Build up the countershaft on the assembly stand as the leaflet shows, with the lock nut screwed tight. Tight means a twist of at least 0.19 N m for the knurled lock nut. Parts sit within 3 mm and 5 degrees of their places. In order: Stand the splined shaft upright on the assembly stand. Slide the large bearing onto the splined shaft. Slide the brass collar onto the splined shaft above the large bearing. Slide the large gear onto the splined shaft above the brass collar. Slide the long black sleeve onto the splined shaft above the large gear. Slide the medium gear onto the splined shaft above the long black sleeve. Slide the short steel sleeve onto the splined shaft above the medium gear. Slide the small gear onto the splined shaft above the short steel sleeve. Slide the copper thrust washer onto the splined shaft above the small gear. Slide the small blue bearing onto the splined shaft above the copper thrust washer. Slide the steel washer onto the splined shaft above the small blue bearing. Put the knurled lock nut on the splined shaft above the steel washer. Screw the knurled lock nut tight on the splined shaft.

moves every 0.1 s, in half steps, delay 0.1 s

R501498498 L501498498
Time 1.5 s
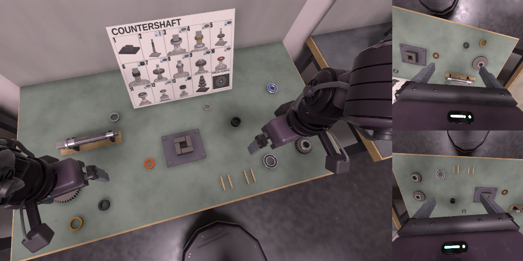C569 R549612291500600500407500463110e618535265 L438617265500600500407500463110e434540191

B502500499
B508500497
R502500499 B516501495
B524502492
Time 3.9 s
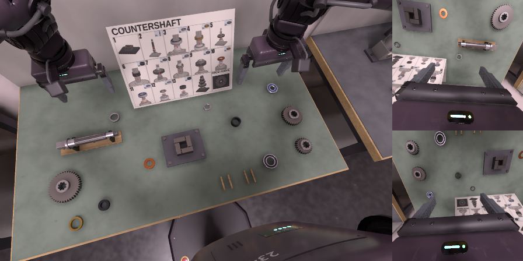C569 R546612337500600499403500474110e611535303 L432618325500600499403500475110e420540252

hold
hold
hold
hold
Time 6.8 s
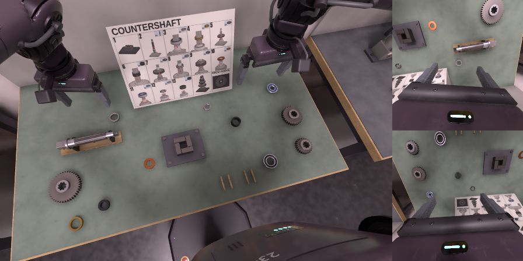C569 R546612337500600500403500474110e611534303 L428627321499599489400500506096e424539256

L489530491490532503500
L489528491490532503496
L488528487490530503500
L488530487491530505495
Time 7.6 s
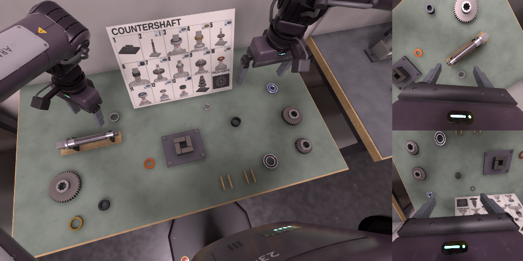C569 R546612337500600500403500474110e611535303 L422642316487596477415501552079e430543265

L487530491493532506500
L488532489493532506496
L487530489494530508500
L484530488494530508496e504524513
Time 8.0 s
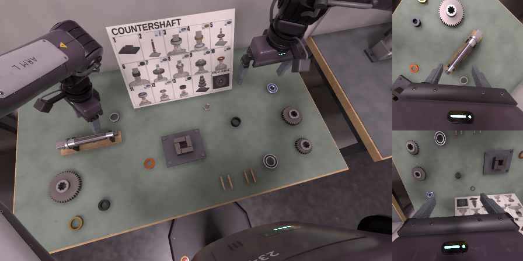C569 R546612337500600500403500474110e611535303 L419649315476594476430501571071e432545267

L487532489494532508500e496532509
L485532490495532510496
L483532490495530510500e500524508
L485530492496530509495e495528506
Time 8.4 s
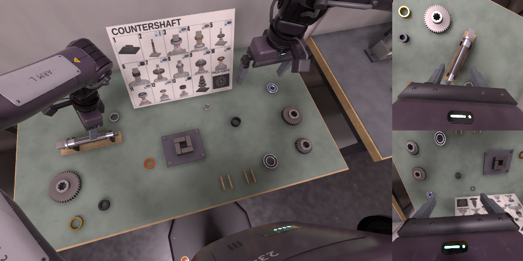C569 R546612337500600500403500474110e611535303 L415656313464591478449500586063e431550268

L485530492496530509500e492528502
L485528492496530509500e492528500
L488520493498526509500
L492512494500518506500e493516498
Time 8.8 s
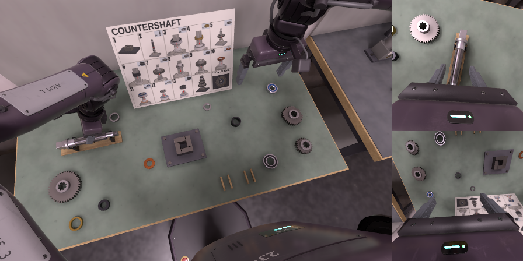C569 R546612337500600500403500474110e611535303 L412663312454587485469501595058e429555267

L497504497
L501502496500502500503
hold
hold
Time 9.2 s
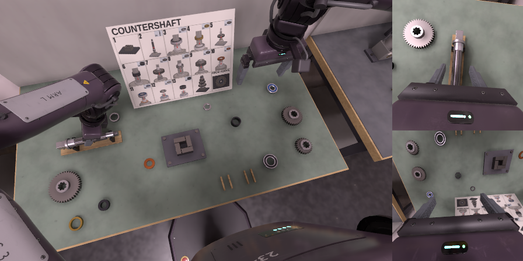C569 R546612337500600500403500474110e611535303 L411664311452587488475500597058e427556267

hold
L501498498500500500495
hold
hold
L501498498500500500505
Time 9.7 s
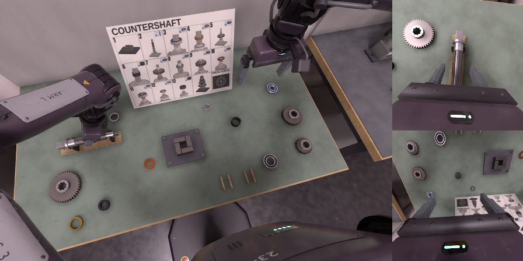C569 R546612337500600500403500474110e611535303 L411664311452587487475500597056e427556267

hold
L501496496
hold
hold
hold
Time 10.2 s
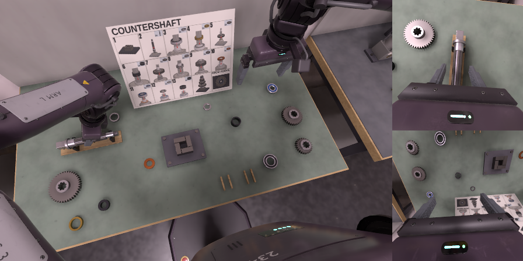C569 R546612337500600500403500474110e611535303 L411664311452587487475500597056e427555266

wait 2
L497506497500500500503
L490516495500500500495e496522501
L483526492e489534497
L481530491500500500492e486540494
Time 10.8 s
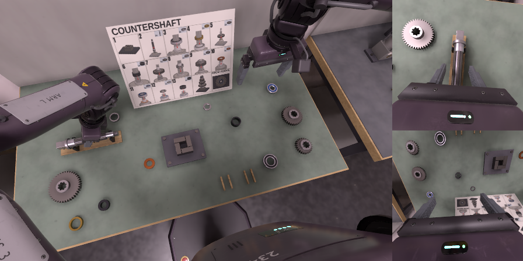C569 R546612337500600500403500474110e611535303 L409668310452587487475501597059e426559266

L480534489e488542493
L480534489501502502497e490540493
L484526494
Re495498504 L489518497502500499500e498524499
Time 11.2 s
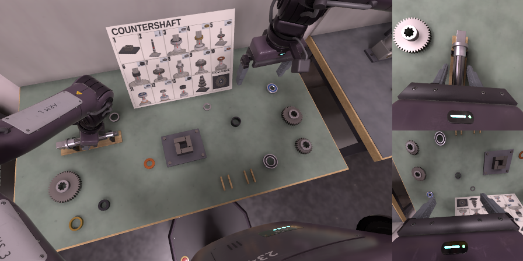C569 R546611337500600500403500474110e611535303 L404675309451586487476500597046e423566264

L497508497
hold
L501498498
hold
L501498498500500500460
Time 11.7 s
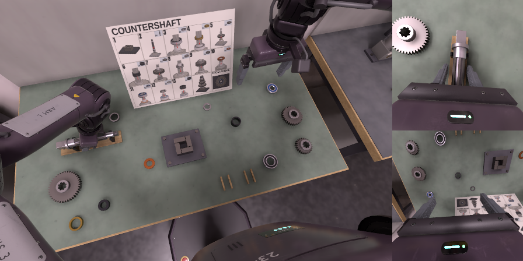C569 R546612337500600500403500474110e611535303 L404676309452587488476500597046e422568263

L501498498500500500460
L501498498500500500460
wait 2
L502498499500500500463
hold
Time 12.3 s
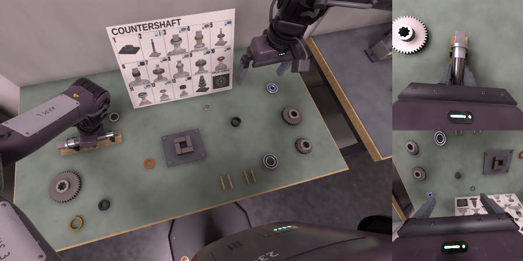C569 R546612337500600500403500474110e611535303 L403676309452587488476500597028e422568263

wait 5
L503488495
L503474495
L501454496
L506438498502500499500
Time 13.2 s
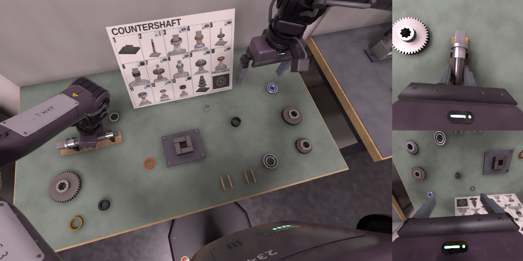C569 R545612337500600499403500474110e611535303 L403674309452587488476501597028e421566261

L524432497502500493500
L543440498504500484500
L558456498505500476500
L565468496508500471500
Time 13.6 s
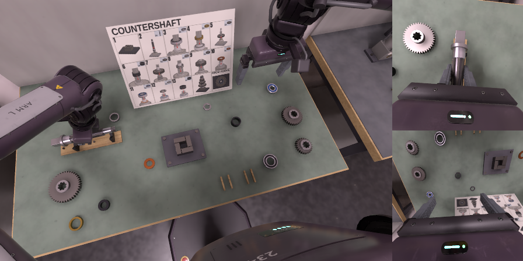C569 R546612337500600500403500474110e611535303 L409662308460591490476500597028e416560255

L568474497508500469500
L568476497507500467500
L570478497507500467500e487498477
L570480499510500468500
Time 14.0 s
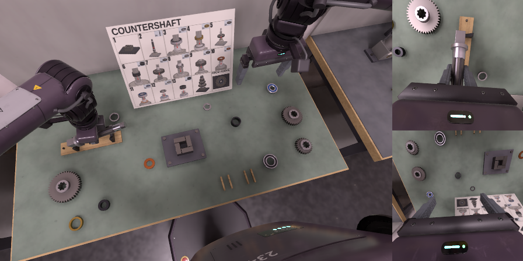C569 R546612337500600500403500474110e611535303 L423658308484599495476501597028e412559247

L570478499510500468500
L572476498507500467500
L570476499507500467500
L570474497510500468500e491506477
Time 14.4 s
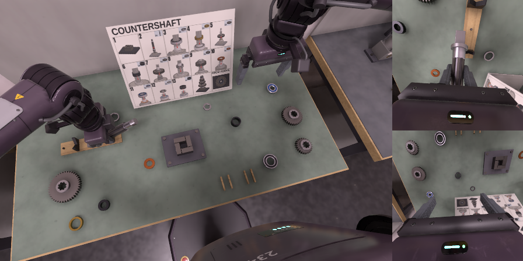C569 R546612337500600500403500474110e611535303 L438655308508600501476501597028e408561240

L570472497510500468500
L570470497509500466500
L570470499509500466500
L571470500509500466500
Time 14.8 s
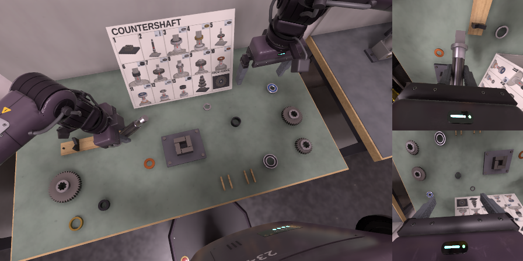C569 R546612337500600500403500474110e611535303 L453650307532594508476500597028e406563233

L571470500507500467500
L570472497507500467500e496510487
L570472497509500466500
L567474495509500466500
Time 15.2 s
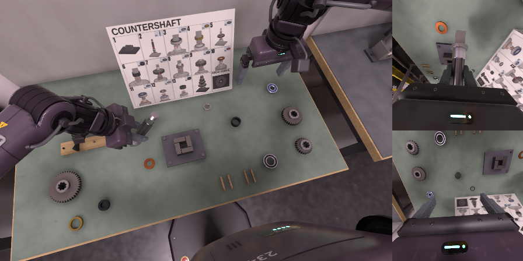C569 R546612337500600500403500474110e611535303 L468646307554583513476501597028e404566229

L571480494509500466500
L572486496510500468500
L568496497508500471500
L560504497509500473500
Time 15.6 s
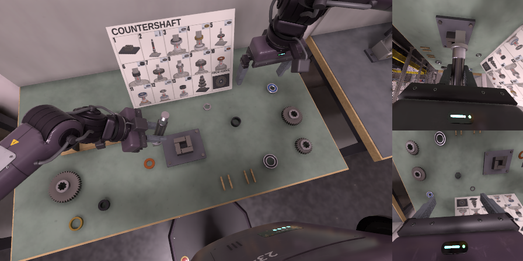C569 R546612337500600500403500474110e611535303 L483644307572567518476500597028e404571227

L553512497507500475500
L548516499506500477500e507522525
L540512501506500484500
L529506500505500488500
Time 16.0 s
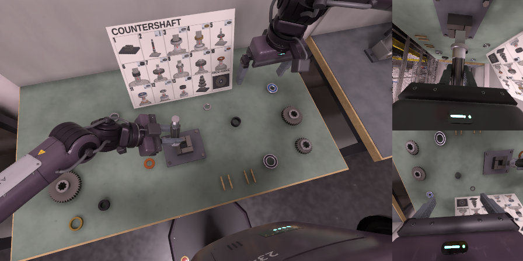C569 R546612337500600500403500474110e611534303 L494648307582553521475500597028e405576230

L516502499
L506496498
hold
hold
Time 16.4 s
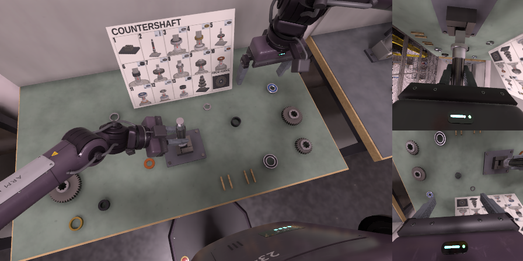C569 R546612337500600500403500474110e611534303 L496649307584549521475500597028e405577231

L501496498499502498500
L504498499
L506500498500502500500
L508502498500504500500
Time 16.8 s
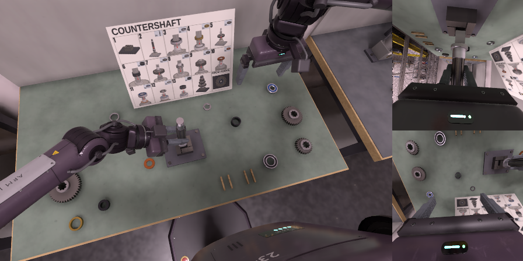C569 R546612337500600500403500474110e611534303 L497650308585549520477500597028e406578232

L507500496
L505498494499502498500
hold
hold
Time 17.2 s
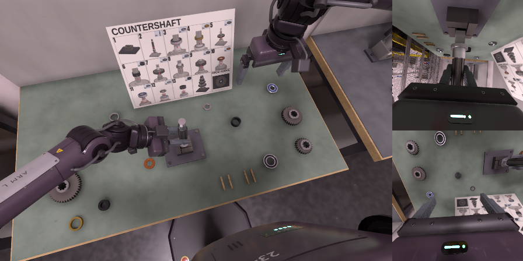C569 R546612337500600500403500474110e611534303 L498651307585549518479501598028e406578234

hold
L502496499
L500498500
L499500498
L501502496
L501502496
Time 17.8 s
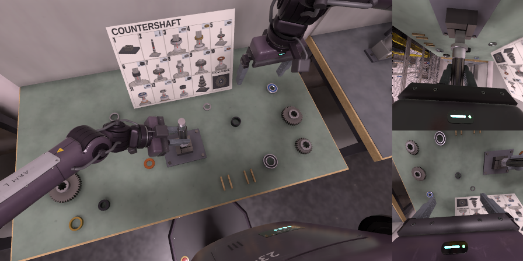C569 R546612337500600500403500474110e611534303 L498652307585549518478501598028e406579234

L501502498
L501502498
L501502498
hold
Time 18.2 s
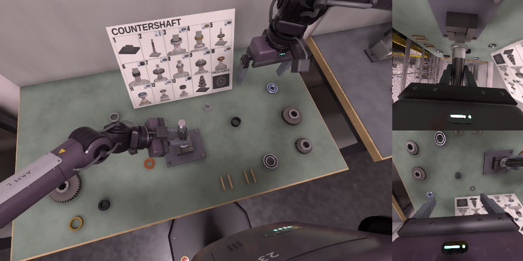C569 R546612337500600500403500474110e611534303 L498653307585549519478501598028e407579234

hold
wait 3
L503492497
hold
hold
